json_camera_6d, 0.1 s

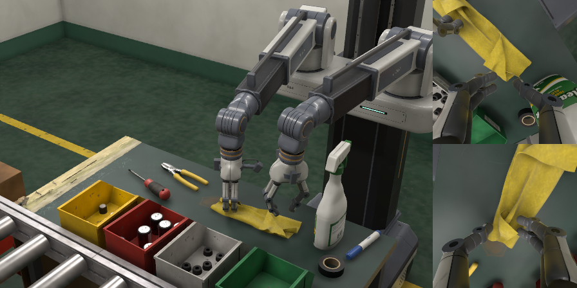R 41 157 1651, 1 87 50, -9 50 -86, 39, tips 0 -29 145, 12 27 147, -12 27 146. L 171 160 1525, -5 85 53, 98 -5 17, 26, tips 0 22 146, 12 -21 147, -12 -21 147. Camera 990, 0 -86 -50
{"right": {"position": [0.041, 0.157, 1.651], "rotation": [0.996, 0.036, -0.079, -0.086, 0.499, -0.862], "gripper": 0.039, "thumb": [0.000, -0.029, 0.145], "index": [0.012, 0.027, 0.147], "middle": [-0.012, 0.027, 0.146]}, "left": {"position": [0.171, 0.160, 1.525], "rotation": [-0.172, -0.529, 0.831, 0.984, -0.046, 0.175], "gripper": 0.026, "thumb": [0.000, 0.022, 0.146], "index": [0.012, -0.021, 0.147], "middle": [-0.012, -0.021, 0.147]}}

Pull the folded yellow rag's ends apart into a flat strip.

{"right": {"position": [0.040, 0.157, 1.651], "rotation": [0.996, 0.036, -0.079, -0.087, 0.499, -0.862], "gripper": 0.029, "thumb": [0.000, -0.024, 0.145], "index": [0.012, 0.023, 0.147], "middle": [-0.012, 0.022, 0.146]}, "left": {"position": [0.171, 0.160, 1.526], "rotation": [-0.172, -0.529, 0.831, 0.984, -0.046, 0.175], "gripper": 0.027, "thumb": [0.000, 0.022, 0.146], "index": [0.012, -0.021, 0.147], "middle": [-0.012, -0.021, 0.147]}}
